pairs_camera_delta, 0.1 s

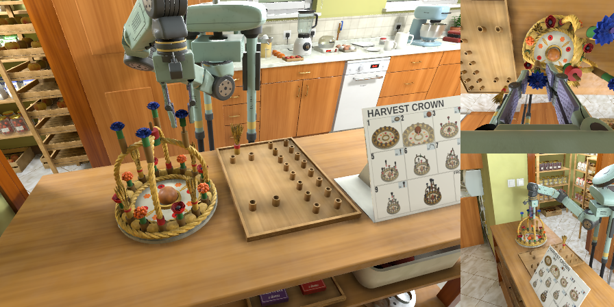R -118 -91 605, 3 84 54, -97 15 -18, 31. Base. Camera 522, -4 -84 -54

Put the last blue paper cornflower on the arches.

position x=+0 y=+8 z=+5 rotation rx=+0.1 ry=+0.0 rz=-0.1 grip=-3 | base forward=+0 left=+0 turn_left=+0.0
